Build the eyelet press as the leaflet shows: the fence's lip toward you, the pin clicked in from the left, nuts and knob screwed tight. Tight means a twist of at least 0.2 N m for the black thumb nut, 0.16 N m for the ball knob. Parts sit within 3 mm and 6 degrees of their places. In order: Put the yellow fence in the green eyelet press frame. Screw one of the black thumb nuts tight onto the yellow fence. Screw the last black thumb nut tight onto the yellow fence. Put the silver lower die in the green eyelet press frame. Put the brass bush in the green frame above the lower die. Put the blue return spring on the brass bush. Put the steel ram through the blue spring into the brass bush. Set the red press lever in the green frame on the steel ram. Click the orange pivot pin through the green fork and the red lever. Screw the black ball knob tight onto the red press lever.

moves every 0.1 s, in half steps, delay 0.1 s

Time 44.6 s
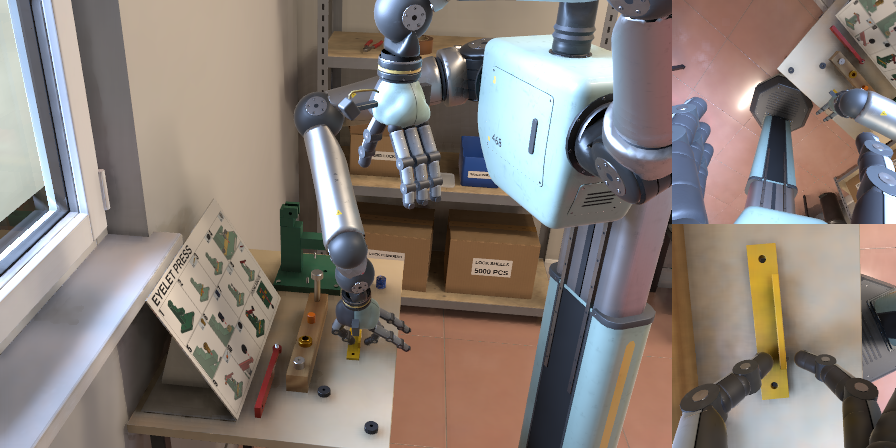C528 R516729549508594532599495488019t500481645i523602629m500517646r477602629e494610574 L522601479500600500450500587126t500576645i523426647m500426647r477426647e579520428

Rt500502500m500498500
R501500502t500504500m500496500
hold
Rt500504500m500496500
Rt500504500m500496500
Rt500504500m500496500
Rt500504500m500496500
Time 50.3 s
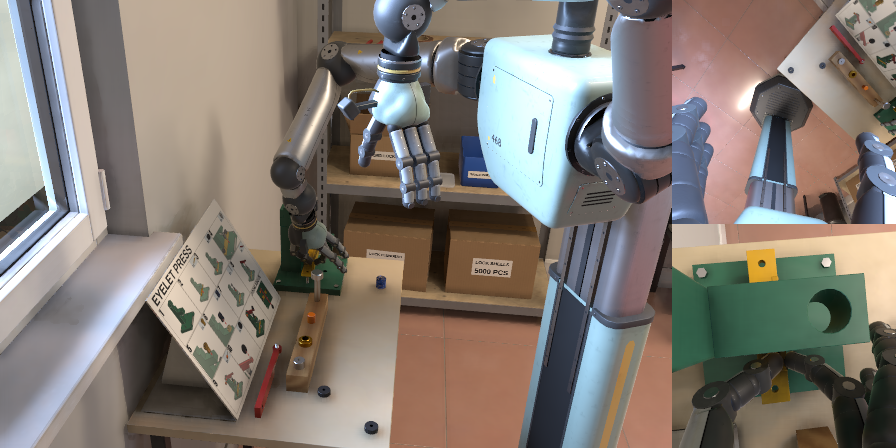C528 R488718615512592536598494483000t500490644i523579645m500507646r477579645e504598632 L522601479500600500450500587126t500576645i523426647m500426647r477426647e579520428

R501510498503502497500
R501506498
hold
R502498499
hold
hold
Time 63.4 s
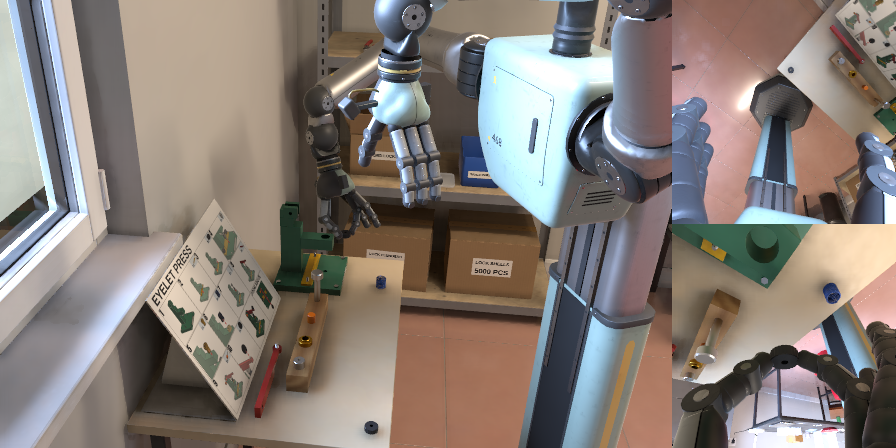C528 R507692614522590462586500551019t500481645i523578645m500518646r477578645e549592668 L522601480500600500450500587126t500576645i523426647m500426647r477426647e578520428

R493502606499510498500
R482522597501510498500
R465542581502510499500
R447562555500512500500
R441576525500512500500
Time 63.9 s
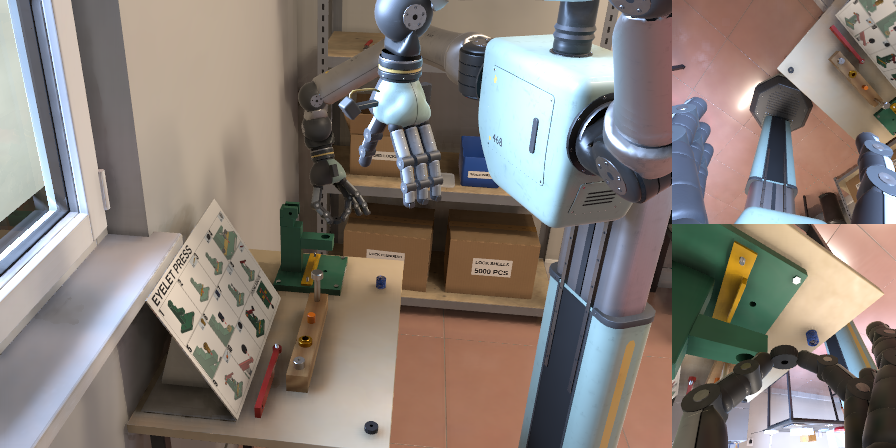C528 R499701638520589459591499542019t500481645i523578645m500518646r477578645e545593667 L522601480500600500450500587126t500576645i523426647m500426647r477426647e578520428

R442578508502508499500
R453572503502506501500
R475554501501504502500 L506498498
R494536500e474516480
R502516499e489504491
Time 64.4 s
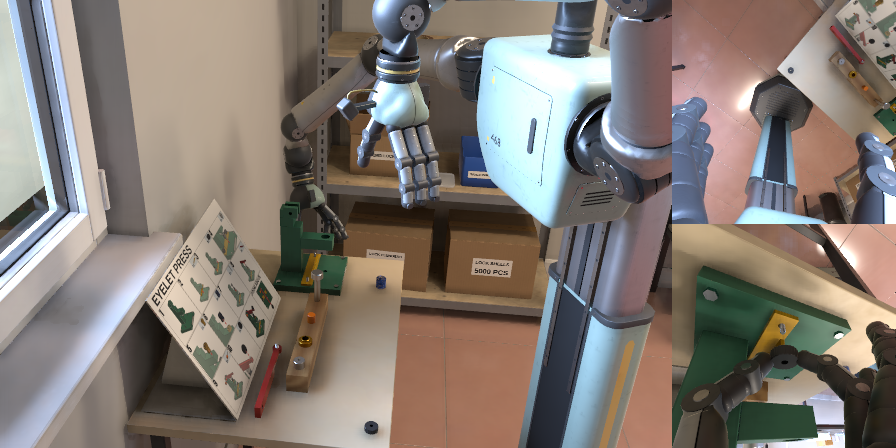C528 R488719640519589458593499538019t500481645i523578645m500518646r477578645e529600658 L521601480500600500450500587126t500576645i523426647m500426647r477426647e579521428

hold
hold
hold
hold
hold
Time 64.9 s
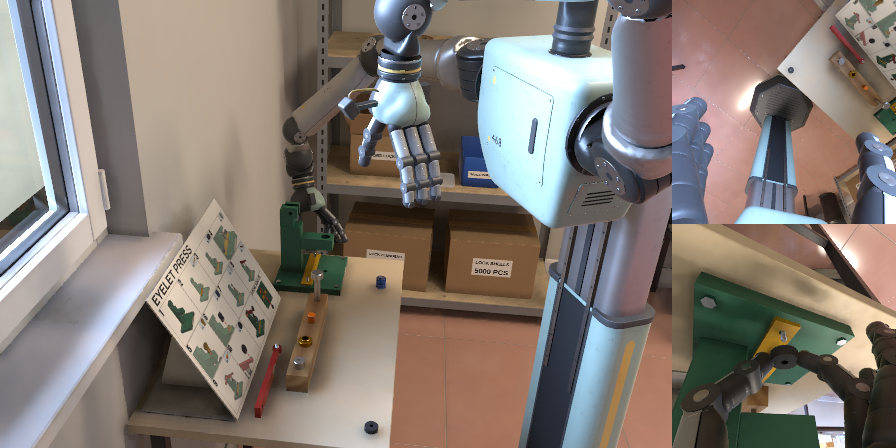C528 R488719640518589458593499538019t500481645i523578645m500518646r477578645e529600658 L522601480500600500450500587126t500576645i523426647m500426647r477426647e579521428

R503498497
hold
hold
R501496498
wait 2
R502506499502500501500
R502512501
hold
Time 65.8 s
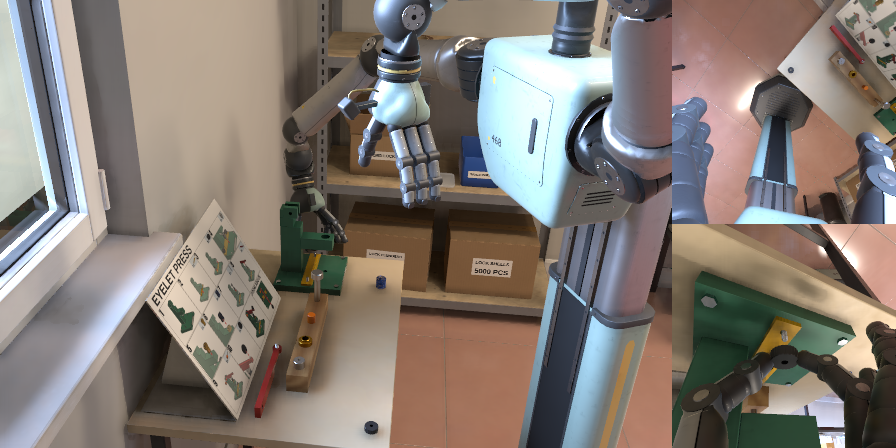C528 R488721640518589459593499538019t500481645i523578645m500518646r477578645e529600657 L522601480500600500450500587126t500576645i523426647m500426647r477426647e579521428

R502500499
hold
hold
R502498499
R502500501
hold
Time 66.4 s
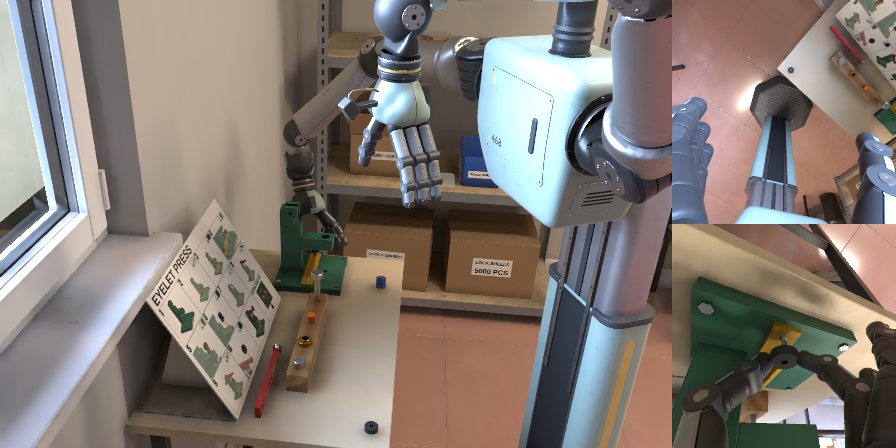C528 R488722640517590459593499538019t500481645i523578645m500518646r477578645e529601657 L522601480500600500450500587126t500576645i523426647m500426647r477426647e579521428

R504502499
hold
R502502499
R502506499
R501508498
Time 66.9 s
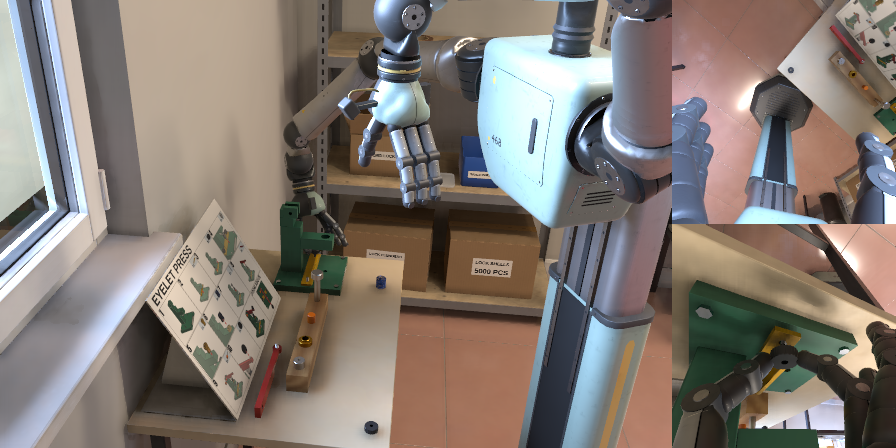C528 R488723640518590459593499538019t500481645i523578645m500518646r477578645e528602657 L522601480500600500450500587126t500576645i523426647m500426647r477426647e579521428

R501504498
hold
hold
R504500499500512500500
R504500499500526500500
R504500499500532500500
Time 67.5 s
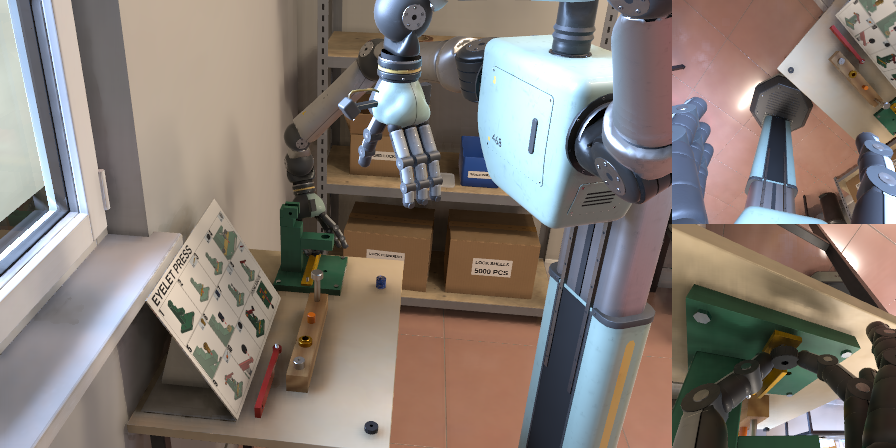C528 R488724640515589458595499532019t500481645i523578645m500518646r477578645e530602658 L522601479500600500450500587126t500576645i523426647m500426647r477426647e579520428

R506500498500532500500
R506500498500532500500
R506500498500528500500
R504500499500518500500
hold
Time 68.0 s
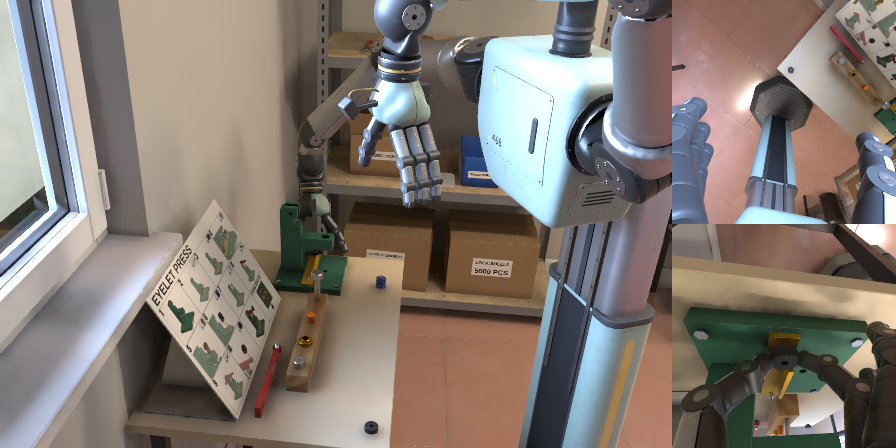C528 R488724640503589455600499505019t500481645i523578645m500518646r477578645e537600662 L522601480500600500450500587126t500576645i523426647m500426647r477426647e579521428

hold
Rt500511496m500482493
Rt500504499m500494498
Rt500499500m500500501
Rm500501500
Rt500499500
Rt500499500m500500499
Rm500501500
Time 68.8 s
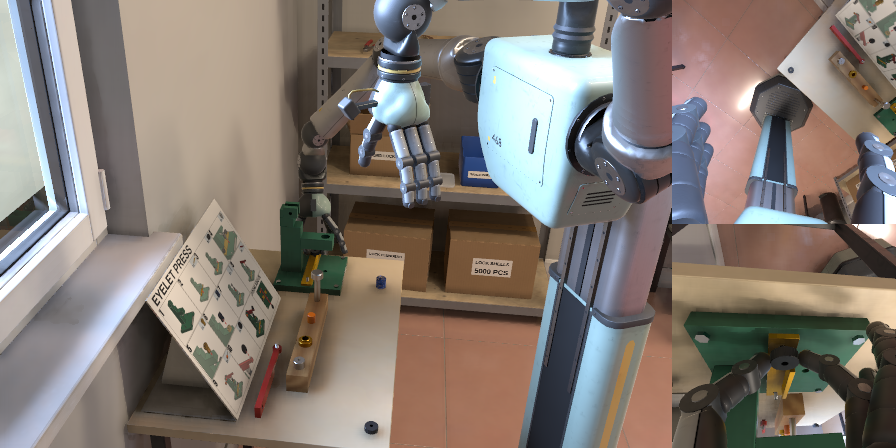C528 R488724640503589455600498503024t500479645i523578645m500520646r477578645e537600662 L522601480500600500450500587126t500576645i523426647m500426647r477426647e579521428

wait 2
R502498508502500501500
R502498516503500503500m500499500
R503498518t500500499
R500498515502500501500
R486498508502500501500t500499500i500511494r500511494
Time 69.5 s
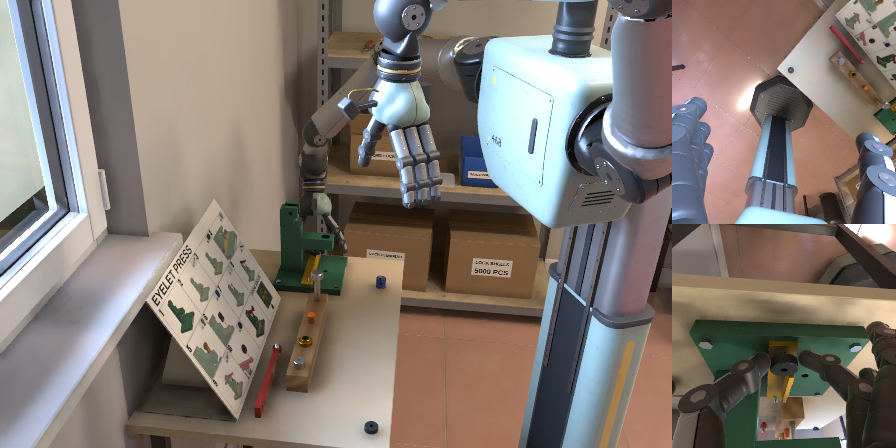C528 R488724644502590456600500503024t500479645i523578645m500520646r477578645e538600663 L522601480500600500450500587126t500576645i523426647m500426647r477426647e579521428

R475496499501500502500i500515491m500501500r500515491
R480498481i500516491r500516491
R493498467i500513491r500513491
R499496454t500499500i500509494r500509494
R506496457m500491499
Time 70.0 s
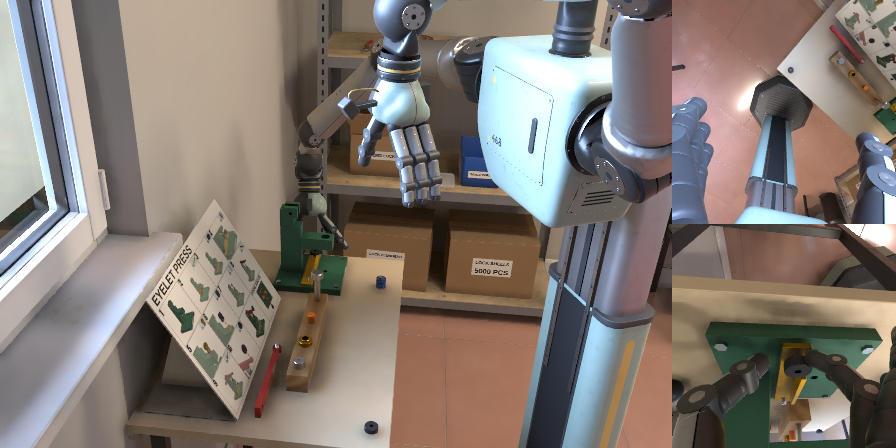C528 R485724641502590457600500503034t500478645i523596635m500529648r477596635e536601662 L522601480500600500450501587126t500576645i523426647m500426647r477426647e579521428

R530496473i500504497m500489498r500504497
R553498495i500504497m500490498r500504497
R542498517i500503497m500498500r500503497
R518498532i500502498m500501500r500502498
R506500542i500503497m500503501r500503497
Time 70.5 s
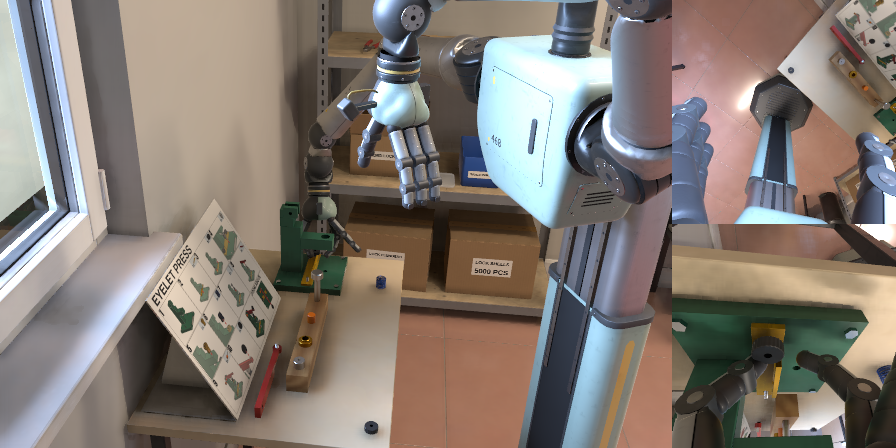C528 R492724637501590456600501504028t500473646i523599632m500519646r477599632e541599664 L522601479500600500450500587126t500576645i523426647m500426647r477426647e579520428

R498500544t500507499i500502498r500502498
R477500527t500510498
R455498504t500510498
R463496479t500504499
R488496466t500501500i500503498r500503498
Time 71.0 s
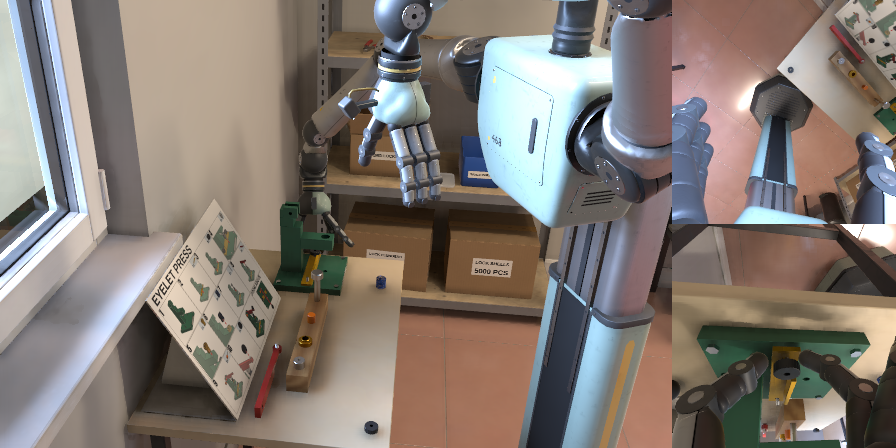C528 R485724644501590457600500503027t500478645i523597634m500523647r477597634e536601662 L522601480500600500450501587126t500576645i523426647m500426647r477426647e579521428

R500496456t500498500
R506496455i500504497m500493499r500504497
R530498475i500504497m500489498r500504497
R553498497m500492498
R542498517m500498499
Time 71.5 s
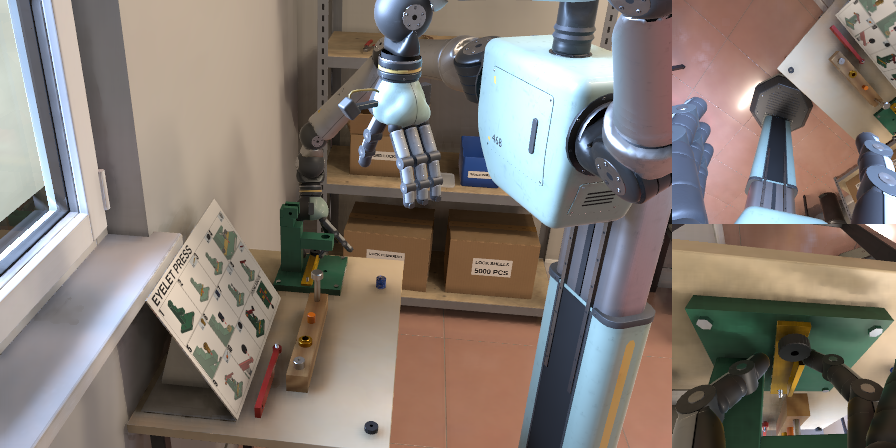C528 R489724636501590457600500504026t500477645i523601631m500521647r477601631e540599664 L521601479500600500450500587126t500576645i523426647m500426647r477426647e579521428

R517498531m500501500
R506500542t500504500
R497500542
R476500526t500511498e473506485
R455498504t500510498
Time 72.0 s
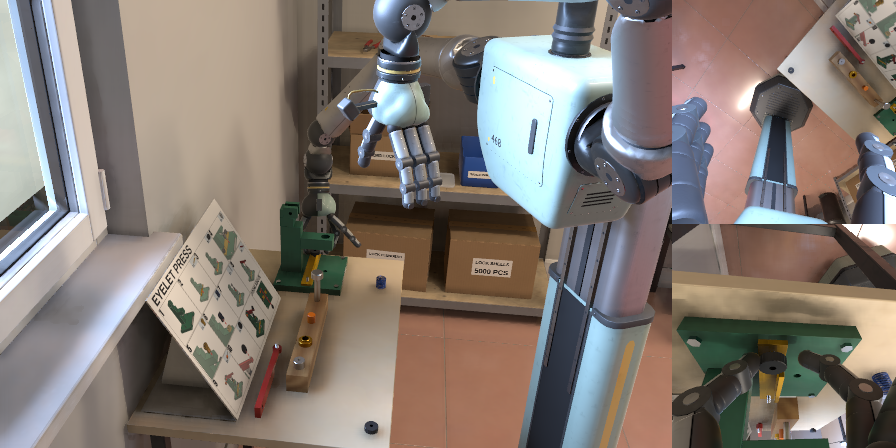C528 R491724644501590457600500503030t500473646i523602630m500521646r477602630e539600663 L521601479500600500450500587126t500576645i523426647m500426647r477426647e579521428

R461494480t500504499
R489498468t500500499
R498496457t500498500
R508496454m500493499
R530498473m500489498
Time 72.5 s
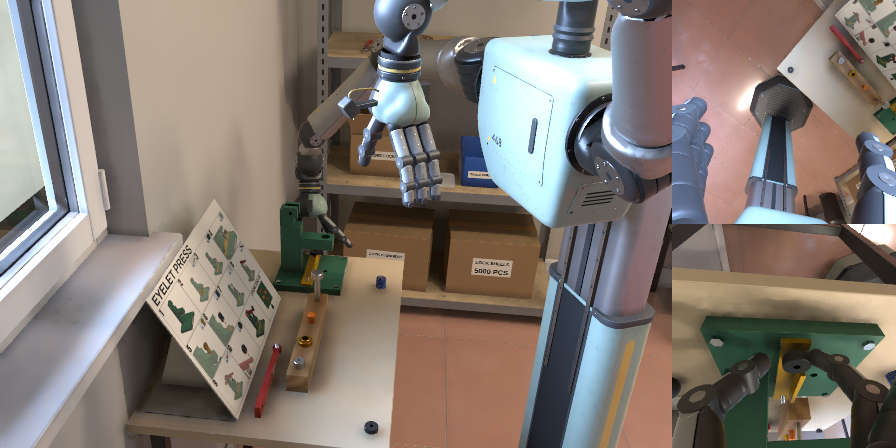C528 R486724639502590457600500504033t500478644i523602630m500529648r477602630e536600662 L522601480500600500450500587126t500576645i523426647m500426647r477426647e579521428

R553498495
R542498517m500498500
R515498531m500501500
R506500542
R504500545t500507499
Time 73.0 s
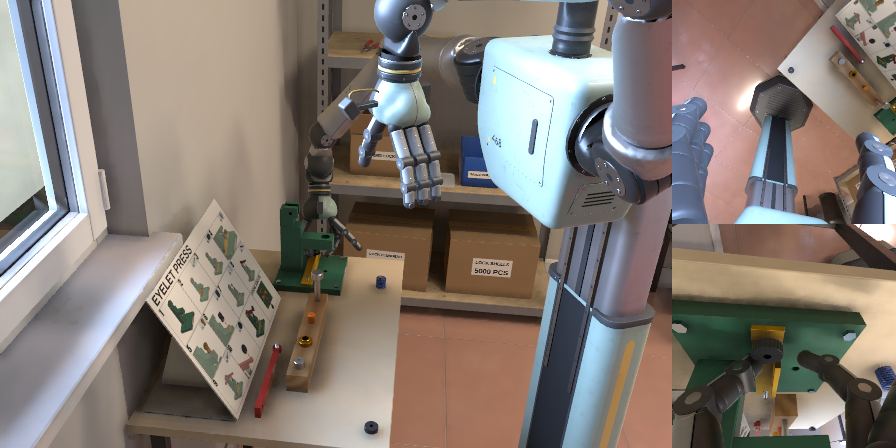C528 R491724639500590456600501504032t500470646i523602630m500520646r477602630e540599664 L522601479500600500450500587126t500576645i523426647m500426647r477426647e579521428

R506500529t500510498
Rt500511498
Rt500509498
Rt500508498
hold
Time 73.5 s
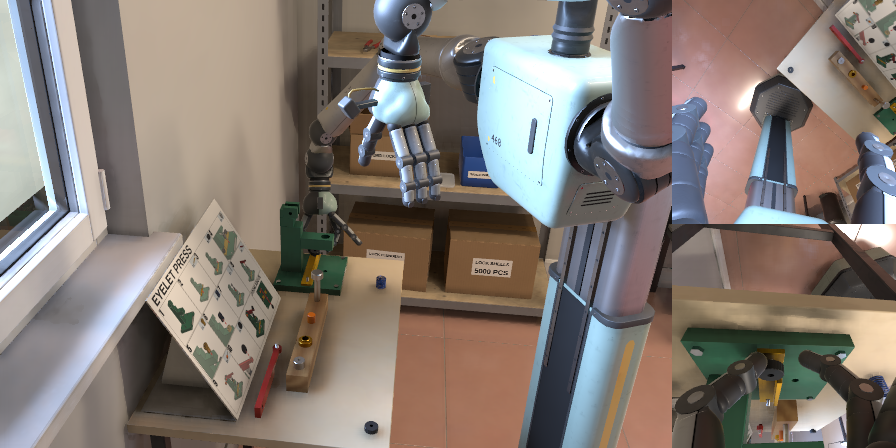C528 R492724645501590457600501503027t500476645i523602630m500521646r477602630e541599664 L522601480500600500450501587126t500576645i523426647m500426647r477426647e579521428

R499496496
R476498494
R454498490
R463498479t500501499
R487498468t500497501
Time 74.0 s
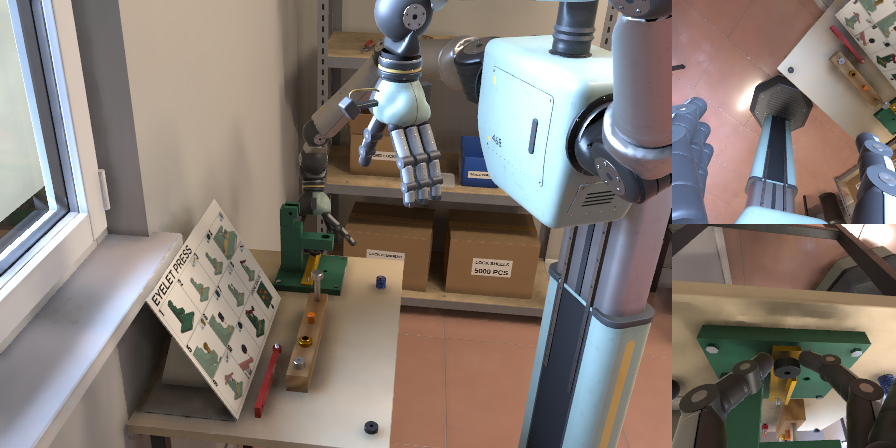C528 R485724644501590457600500503024t500482644i523602630m500524647r477602630e536601661 L522601480500600500450500587126t500576645i523426647m500426647r477426647e579521428

R498496457t500495501
R506496457m500491499
R530496475m500489499
R553498495m500490499
R540498518m500498500
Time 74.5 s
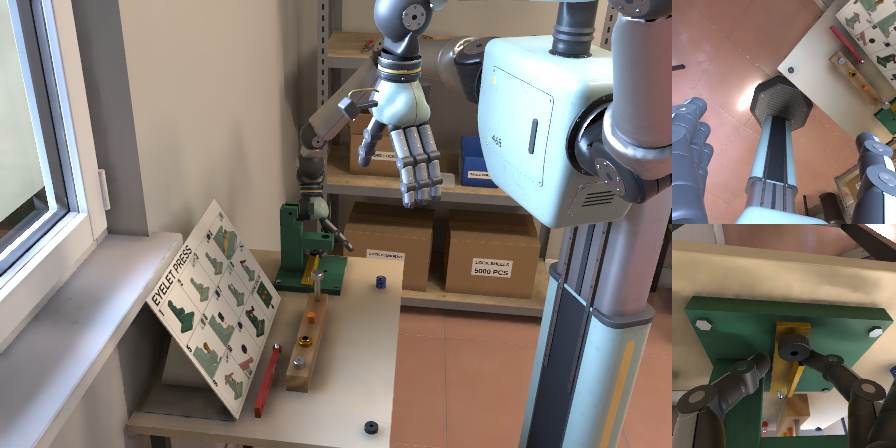C528 R489724636501590457600500503025t500478645i523602630m500521647r477602630e540599664 L521601479500600500450500587126t500576645i523426647m500426647r477426647e579521428

R517498531m500501500
R506500542m500503500
R500500544t500507499
R477500529t500510498
R455498504t500510498
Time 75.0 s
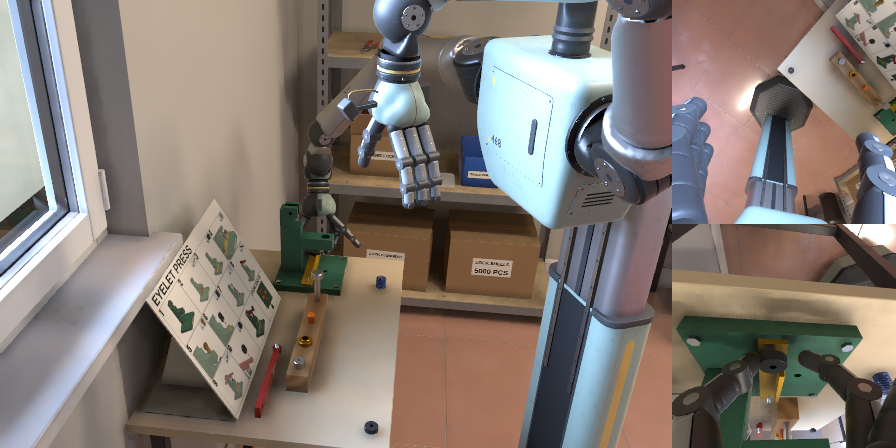C528 R491724644501590457600501504031t500473646i523602630m500521647r477602630e539600663 L521601479500600500450500587126t500576645i523426647m500426647r477426647e579521428

R461496480t500504499
R486498466t500500499
R500496456t500498501
R506496455t500498500m500493499
R530496475m500490498
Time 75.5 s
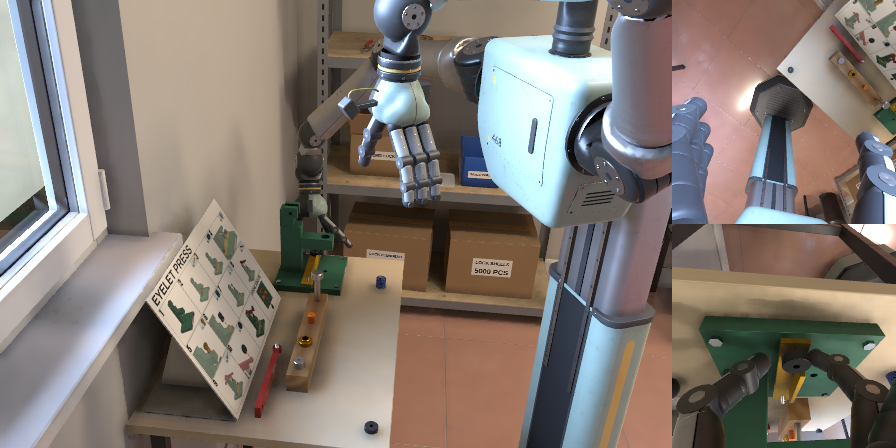C528 R486724639501590457600500504033t500478645i523602630m500529648r477602630e536601662 L522601480500600500450500587126t500576645i523426647m500426647r477426647e579521428

R553498497m500492498
R542498517m500498500
R517498531
R505500540t500504500m500502501
R498500544t500507499
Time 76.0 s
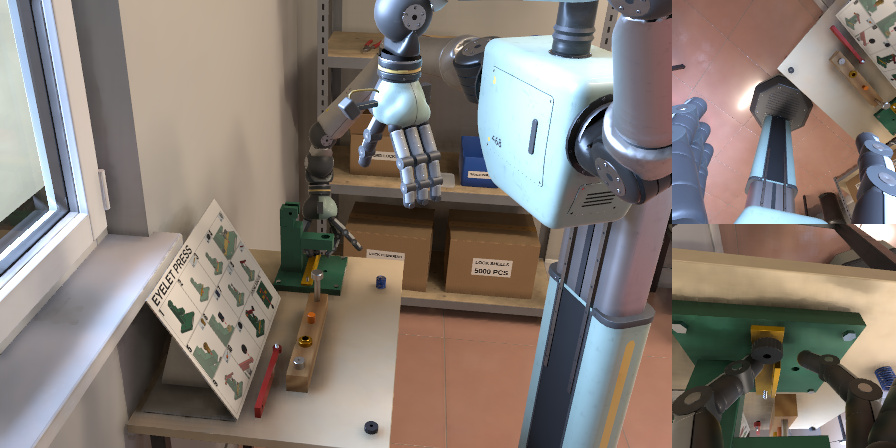C528 R491724639500590457600502504033t500470646i523602630m500520646r477602630e541599664 L522601479500600500450500587126t500576645i523426647m500426647r477426647e579521428

R477500527t500510498
R455498504t500510498e458512477
R463496479t500504499
R486496466t500501500
R500496456t500498500
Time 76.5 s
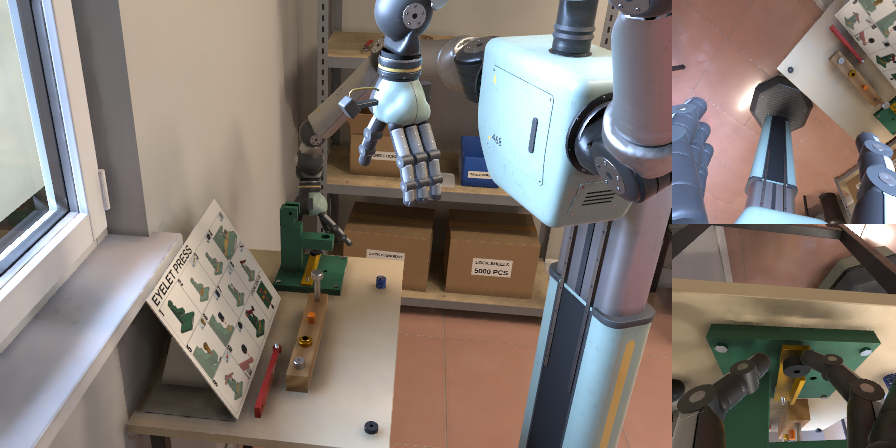C528 R485724643502590457600500503029t500479645i523602630m500526647r477602630e536601662 L522601480500600500450501587126t500576645i523426647m500426647r477426647e578520428

R506496457m500493499
R530498475m500489498
R553498495
R542498517m500498499
R517498531m500501500
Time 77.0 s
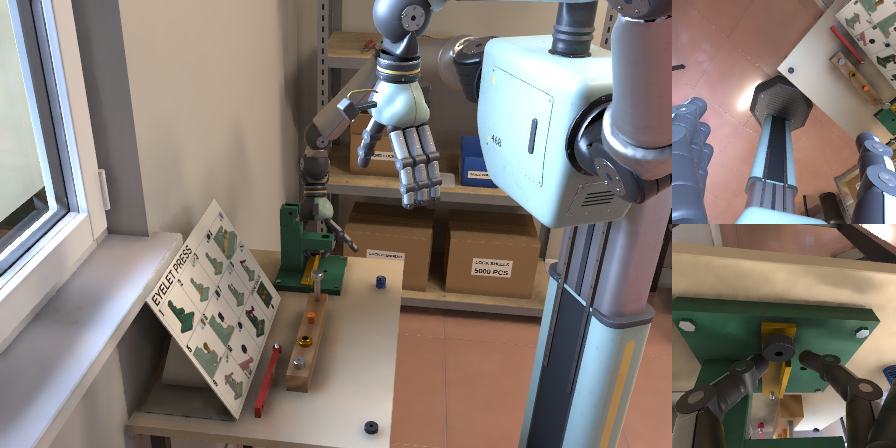C528 R492724637501590457600501504026t500475645i523602630m500519646r477602630e541599664 L521601479500600500450500587126t500576645i523426647m500426647r477426647e579520428

R504500543
R498500544t500507499
R477500527t500510498
R455498504t500511498
R463496479t500504499
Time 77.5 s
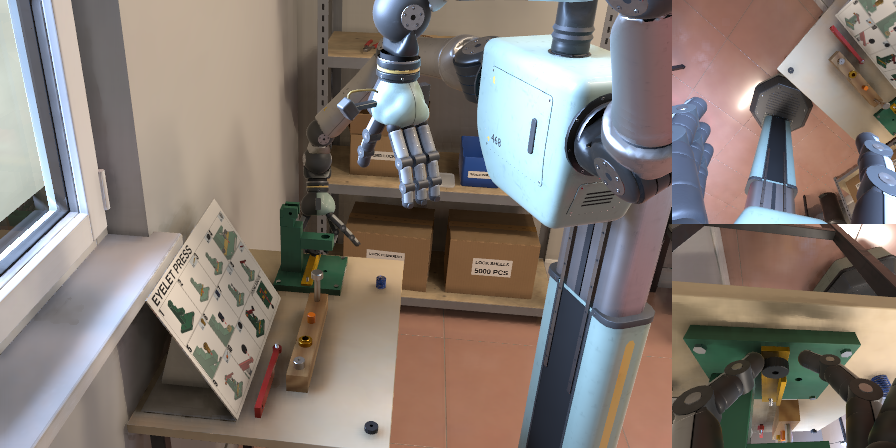C528 R488724645501590457600501504027t500476645i523602630m500521646r477602630e537601662 L522601480500600500450501587126t500576645i523426647m500426647r477426647e578520428

R486496466t500501500
R500496456t500498501
R506496455m500493499
R530498473t500498500m500490498
R553498497t500499500m500492499
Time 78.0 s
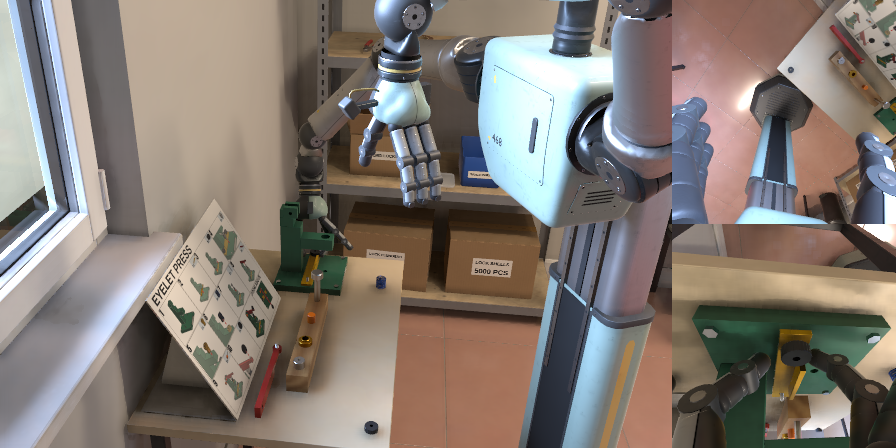C528 R486724636501590457600501504028t500478645i523602630m500524647r477602630e538600663 L522601479500600500450500587126t500576645i523426647m500426647r477426647e579521428

R542498517m500498500
R517498531m500501500
R504500543
R502500545t500507498
R506500529t500510497
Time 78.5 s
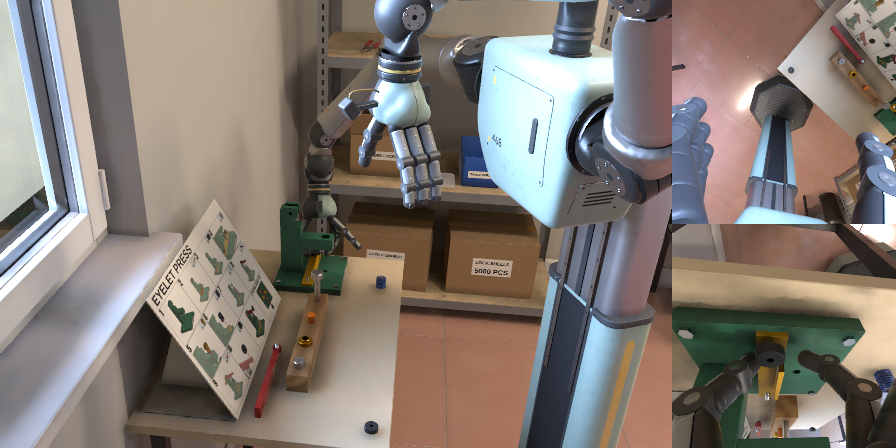C528 R491724642501590457600501504033t500470647i523602630m500521646r477602630e540599664 L521601479500600500450500587126t500576645i523426647m500426647r477426647e579520428

R507498510t500511497
Rt500509498
hold
Rt500507498
hold
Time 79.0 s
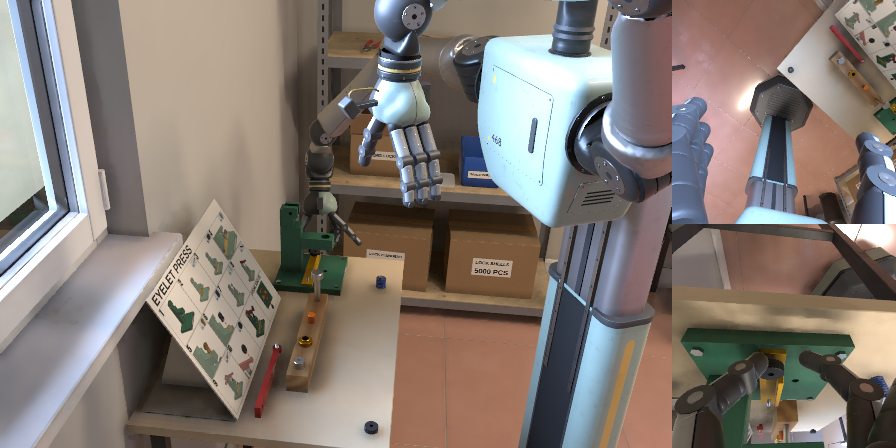C528 R492724645501590457600501503027t500477645i523602630m500521646r477602630e541599664 L522601480500600500450500587126t500576645i523426647m500426647r477426647e579520428

R501496496
R476496494t500506499
R452496493t500505499
R463496479t500500501
R487498468t500496501
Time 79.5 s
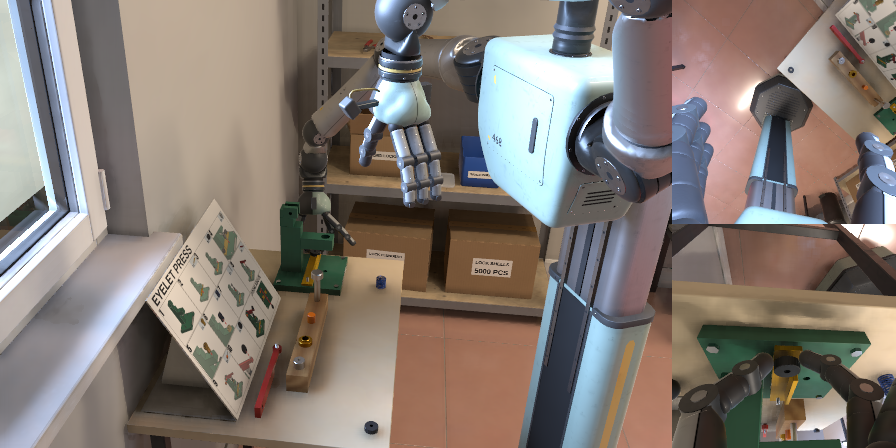C528 R485724644501590457600500503024t500482644i523602630m500523647r477602630e536601662 L522601480500600500450500587126t500576645i523426647m500426647r477426647e579520428

R498496457t500495501
R506496457m500492500
R530496473m500489499
R550498494m500490499
R542498517m500498499
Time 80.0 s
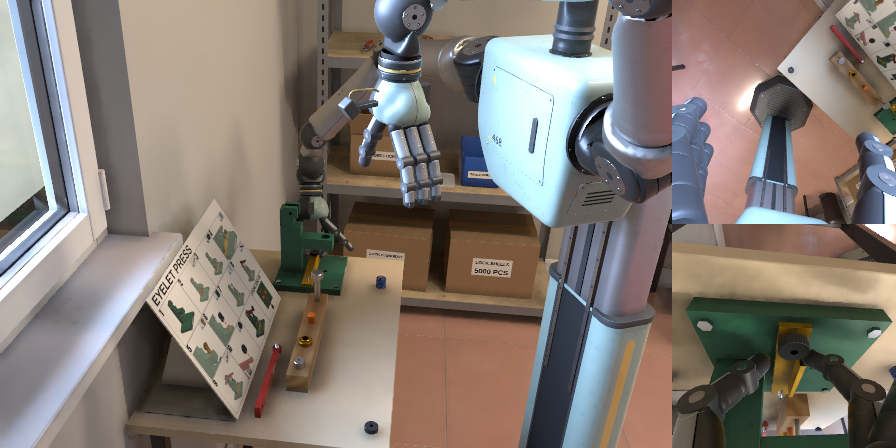C528 R489724637501590457600500504026t500478645i523602630m500521647r477602630e540599664 L521601479500600500450500587126t500576645i523426647m500426647r477426647e579520428

R517498531m500501500
R506500542
R499500542t500507499m500502500
R479500527t500510498
R455498504t500510498e456512477
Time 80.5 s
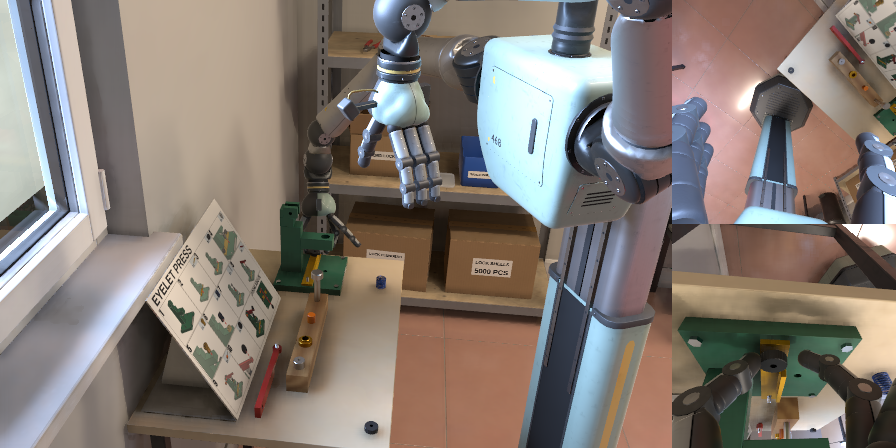C528 R490724644501590457600500503030t500473646i523602630m500521647r477602630e539600663 L521601480500600500450500587126t500576645i523426647m500426647r477426647e578520428

R461496480t500503499e465506481
R482496466
R500496456t500498501
R506496457m500492499
R530496473m500489498
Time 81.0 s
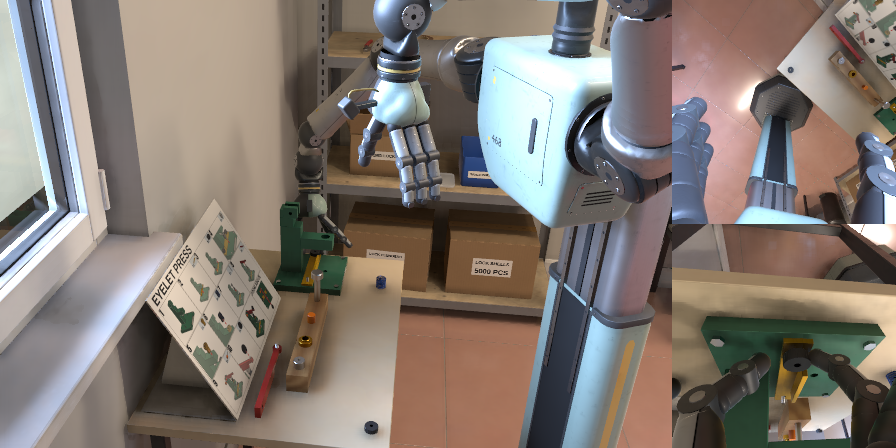C528 R486724639502590457600500504034t500478645i523602630m500529648r477602630e536600662 L522601480500600500450500587126t500576645i523426647m500426647r477426647e579521428

R553498495t500499500m500490498
R542498517m500497500
R517498531m500501501
R506498542t500503499
R500500544t500507498m500502500
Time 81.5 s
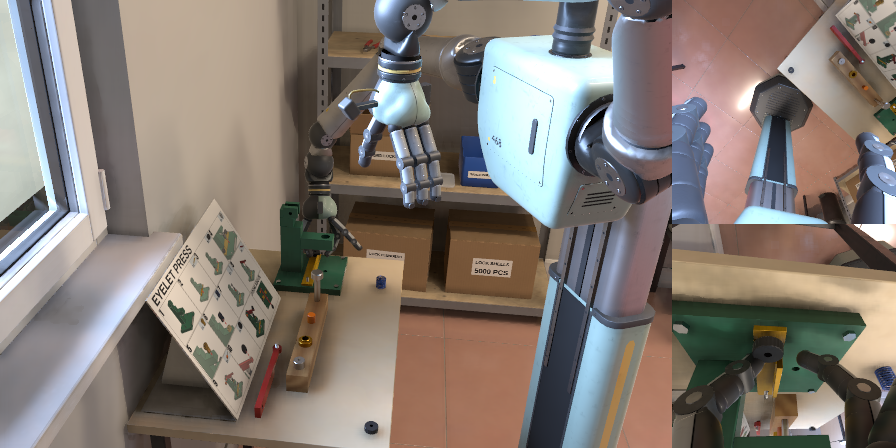C528 R491724640501590457600501504032t500470646i523602630m500520647r477602630e540599664 L522601479500600500450500587126t500576645i523426647m500426647r477426647e579521428

R477500527t500510498
R454498505t500510498
R461496480t500504499
R486498466t500500501
R499496454t500498501
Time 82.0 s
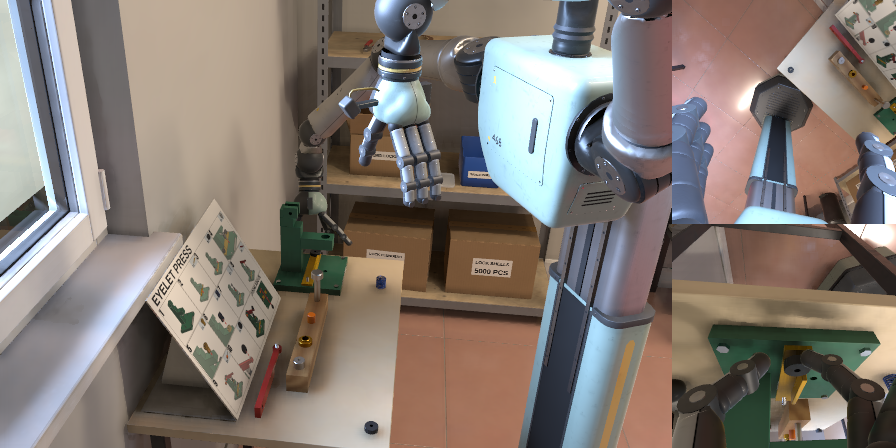C528 R485724644502590457600500503029t500479644i523602630m500525647r477602630e536601662 L522601480500600500450501587126t500576645i523426647m500426647r477426647e579521428

R508496454t500498500m500493499
R530496473t500499500m500489499
R553498495m500490499
R540498518m500498500
R517498531m500501500
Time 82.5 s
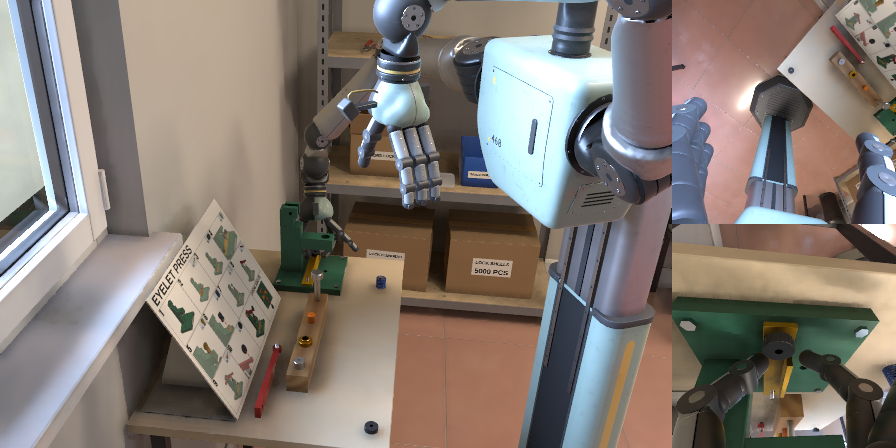C528 R491724637501590457600501504026t500476645i523602630m500519647r477602630e541599664 L521601479500600500450500587126t500576645i523426647m500426647r477426647e579521428

R506500542t500503499
R498500544t500507498
R477500527t500510498
R455498504t500509498
R463496479t500503499
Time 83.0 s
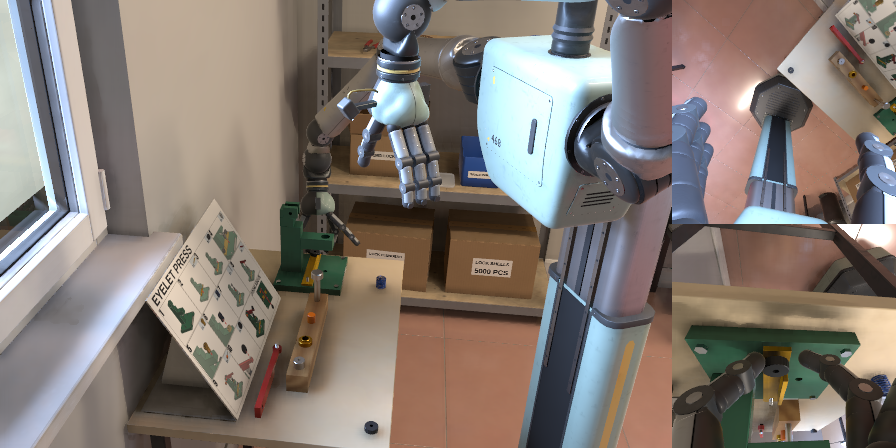C528 R488724645501590457600501503027t500477645i523602630m500521647r477602630e537601662 L522601480500600500450501587126t500576645i523426647m500426647r477426647e579521428

R486496466t500499500
R499496454
R506496455m500493499
R530498475m500489498
R553498497m500491498
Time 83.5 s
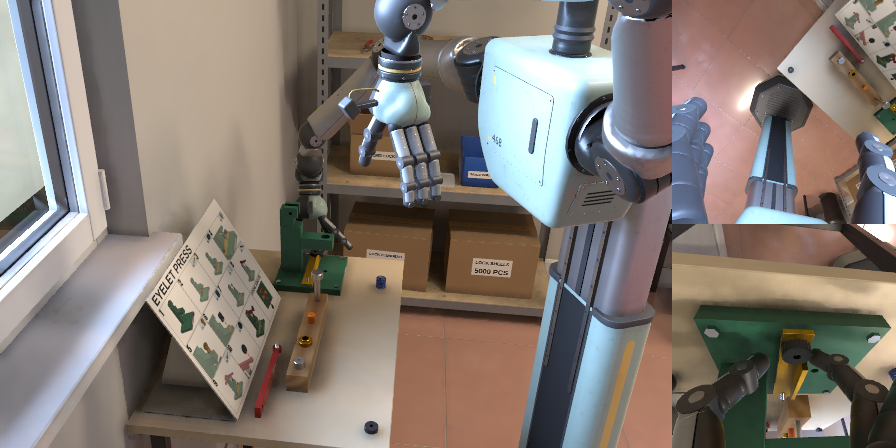C528 R486724637501590457600501504029t500477645i523602630m500524647r477602630e538600663 L522601479500600500450500587126t500576645i523426647m500426647r477426647e579521428

R542498517m500498499
R515498531m500501500
R505500540t500504499
R504500543t500507499
R506498529t500510498
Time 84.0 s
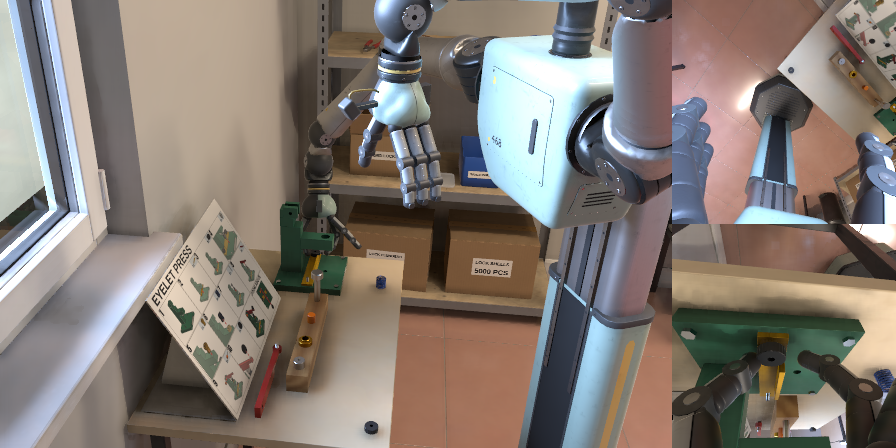C528 R491724642501590457600501504033t500470646i523602630m500520646r477602630e541599664 L521601479500600500450500587126t500576645i523426647m500426647r477426647e579521428

Rt500511498
Rt500509498
Rt500507498
hold
R496498495
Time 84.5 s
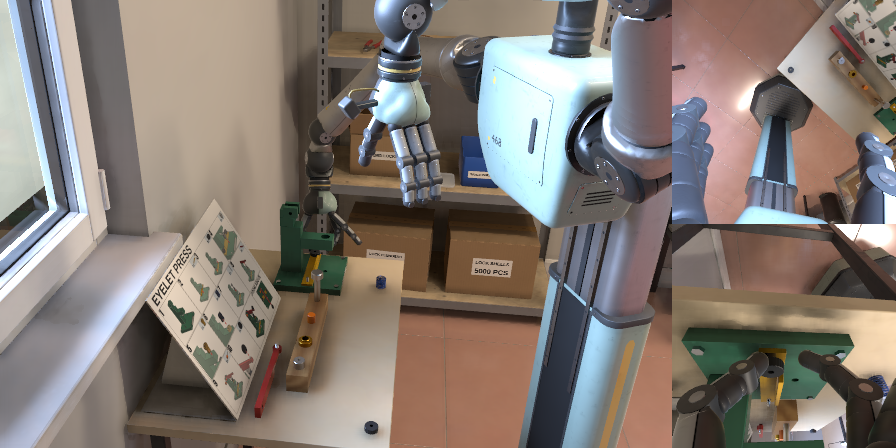C528 R492724645501590457600501503026t500477645i523602630m500521646r477602630e541599664 L522601480500600500450500587126t500576645i523426647m500426647r477426647e579521428

R471498494
R452498491e456512475
R464498477t500499500e465506481
R489496468t500496501e490502494
R500496456
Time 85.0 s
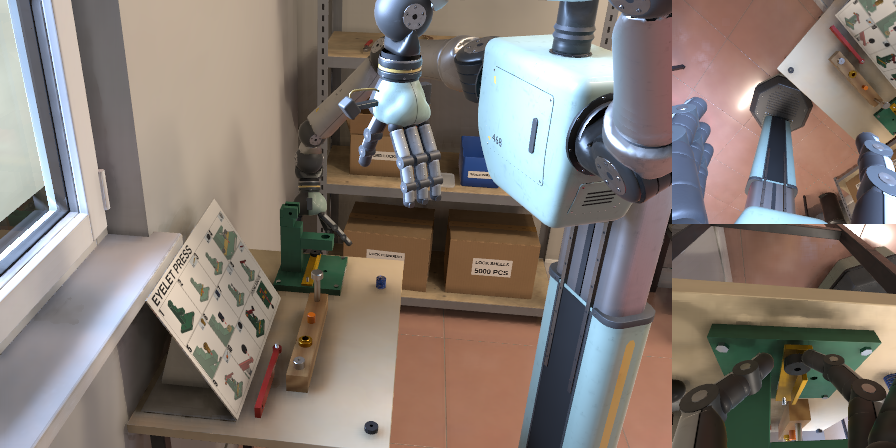C528 R485724643502590457600500503028t500481644i523602630m500527647r477602630e536601661 L521601480500600500450500587126t500576645i523426647m500426647r477426647e578520428

R509496458m500491499
R532498474m500488498
R553498497m500491498
R541498520m500498499
R516498533m500501500
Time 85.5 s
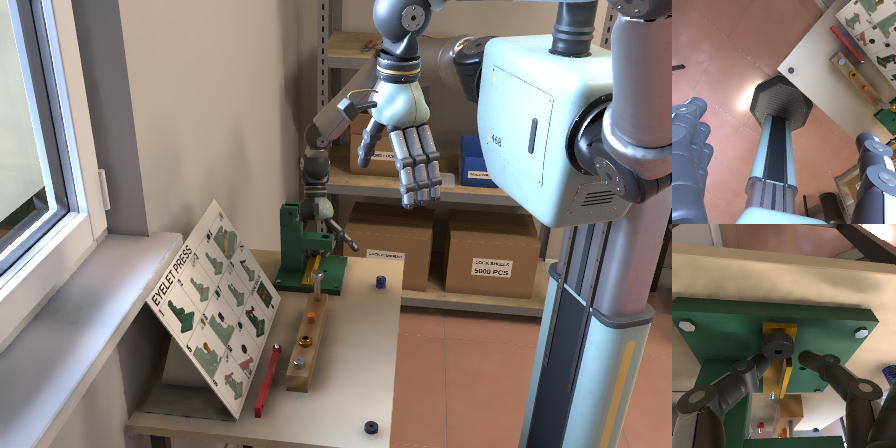C528 R491724637501590457600501504026t500476645i523602630m500519646r477602630e541599664 L521601479500600500450500587126t500576645i523426647m500426647r477426647e579520428

R504500543m500503501
R497500542t500507499
R475500528t500510498
R455498502t500509498
R464496477t500503499
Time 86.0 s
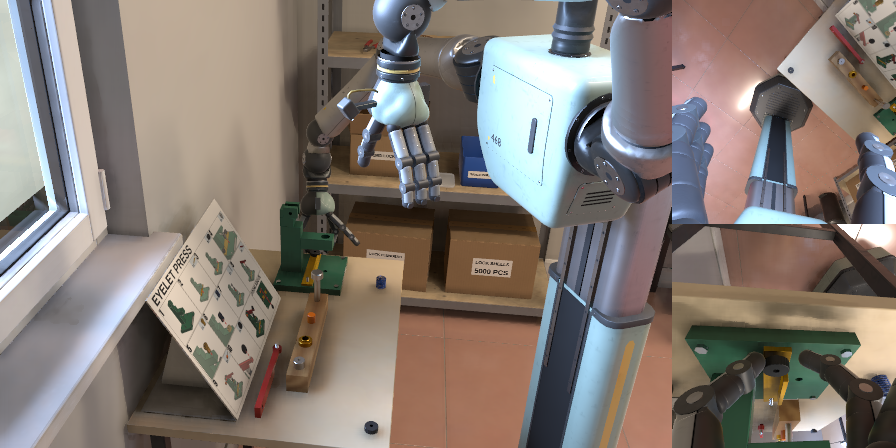C528 R487724645501590457600501503027t500477645i523602630m500521647r477602630e537601662 L522601480500600500450501587126t500576645i523426647m500426647r477426647e578520428

R488496466t500499500
R499496454m500497499
R509496452m500493499
R532498472m500489498
R552498500
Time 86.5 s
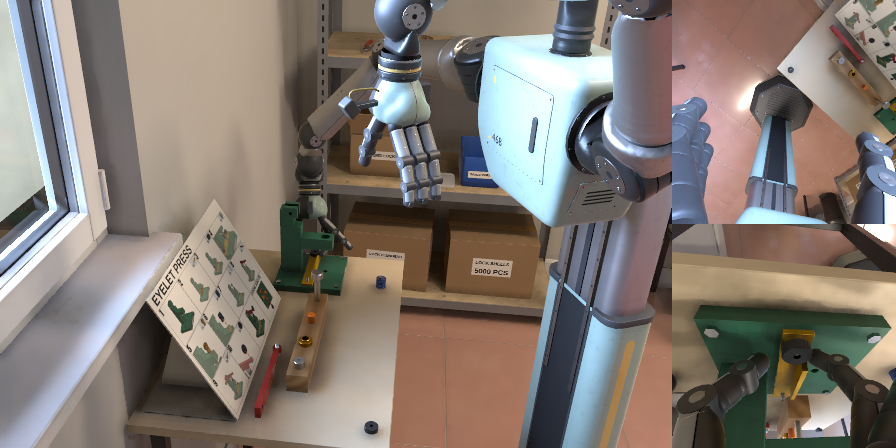C528 R486724637501590457600501504029t500477645i523602630m500524647r477602630e538600663 L522601479500600500450500587126t500576645i523426647m500426647r477426647e579520428

R539498520m500498500
R516498533m500501500
R506500542
R502500545t500507498
R506498529t500510498
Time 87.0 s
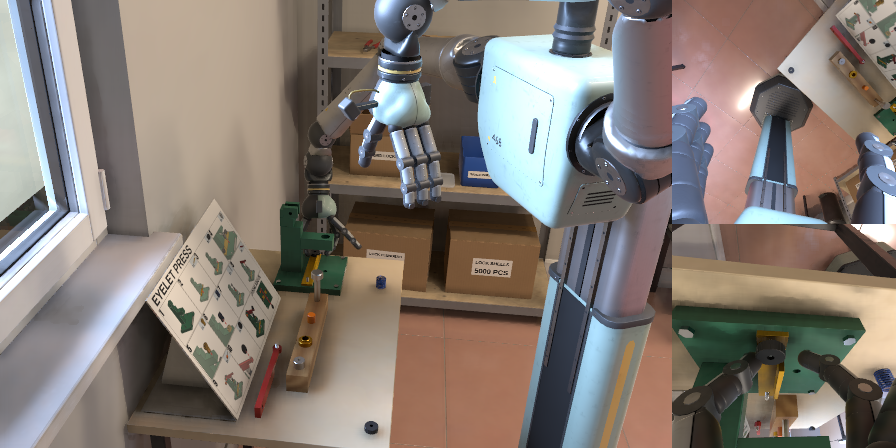C528 R491724642501590457600501504033t500470646i523602630m500521646r477602630e540599664 L521601479500600500450500587126t500576645i523426647m500426647r477426647e579520428

Rt500510497
Rt500508498
hold
R499498496t500503499m500503500
R488498495500498500500t500502499
